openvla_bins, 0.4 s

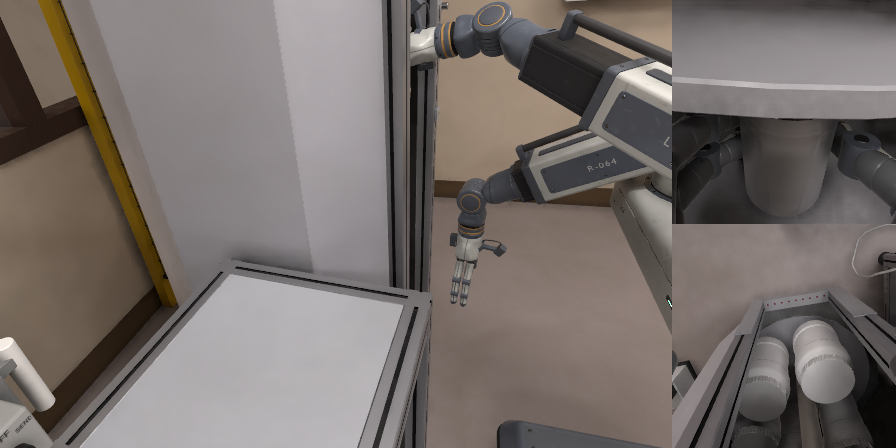R 330 144 1081, 9 84 53, -47 51 -72, 126, tips 0 -75 146, 12 74 147, -12 74 147. L 64 -331 854, -84 -1 54, 47 -51 72, 41, tips 0 31 145, 12 -27 147, -12 -28 147. Camera 1437, -9 -84 -53

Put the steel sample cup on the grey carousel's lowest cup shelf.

128 128 128 128 128 128 255 128 128 128 128 128 128 128 128 128 129 130 129 128 128 128 54 128 130 128 128 127 128 128 127 128
